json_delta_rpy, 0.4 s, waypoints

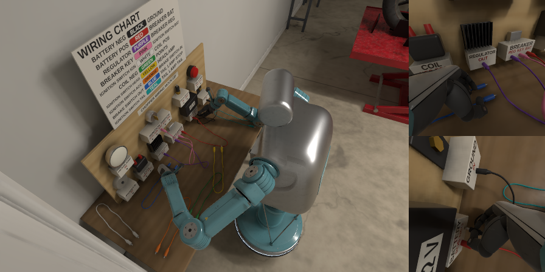R 607 -162 856, 64 63 -45, -1 -57 -82, 1, tips 20 34 106, 19 56 109, 6 45 63. L 552 227 830, 0 -57 -82, -100 0 0, 11, tips 18 -29 106, 18 -65 107, 6 -44 74. Base. Camera 15 678 1927, 35 -52 -78, -87 -49 -6

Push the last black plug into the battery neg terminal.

{"right": {"position": {"x": 7.5, "y": -1.6, "z": -0.3}, "rotation": {"roll": 0.0, "pitch": -0.3, "yaw": 0.2}, "thumb": {"thumb_x": 0.8, "thumb_y": 5.0, "thumb_z": -2.2}, "index": {"index_x": 0.9, "index_y": -4.8, "index_z": -2.4}, "middle": {"middle_x": 0.0, "middle_y": 0.2, "middle_z": 0.5}}, "left": {"position": {"x": -0.1, "y": -0.6, "z": -0.1}, "rotation": {"roll": -0.1, "pitch": -0.3, "yaw": 0.1}, "thumb": {"thumb_x": 0.1, "thumb_y": 0.1, "thumb_z": 0.0}, "index": {"index_x": -0.3, "index_y": 0.9, "index_z": 0.8}, "middle": {"middle_x": 0.0, "middle_y": -0.1, "middle_z": 0.2}}, "base": {"forward": 0.0, "left": -0.2, "turn_left": 0.0}}
